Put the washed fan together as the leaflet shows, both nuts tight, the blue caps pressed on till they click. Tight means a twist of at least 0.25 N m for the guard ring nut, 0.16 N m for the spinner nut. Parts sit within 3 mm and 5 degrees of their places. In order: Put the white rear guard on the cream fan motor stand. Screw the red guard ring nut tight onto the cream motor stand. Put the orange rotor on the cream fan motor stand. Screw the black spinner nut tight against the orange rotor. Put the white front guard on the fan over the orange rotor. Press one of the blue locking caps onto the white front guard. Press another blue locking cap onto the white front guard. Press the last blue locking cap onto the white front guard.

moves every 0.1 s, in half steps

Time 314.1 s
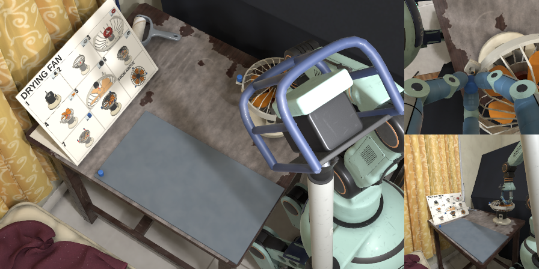C561 R551866468500600500473500596011t500486646i511506646m488506646e590762402

R498512501
R498508501t500509496i486495493
hold
R499502498
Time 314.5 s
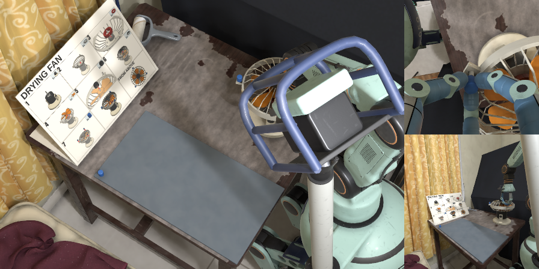C561 R551868468500600500473500596011t500487646i510507646m488506646e590762404

hold
R500500500
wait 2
R500502500
R499504502
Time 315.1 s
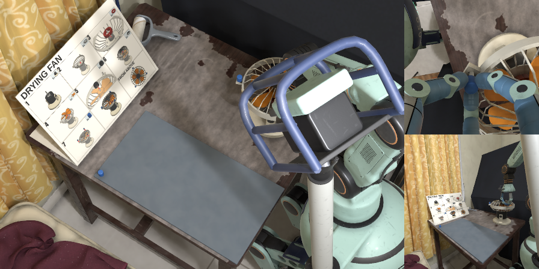C561 R551868468500600500473500596011t500487646i510507646m488506646e590762404

R499504502i487494492m515494492
R500506500
R499506498
R499506498
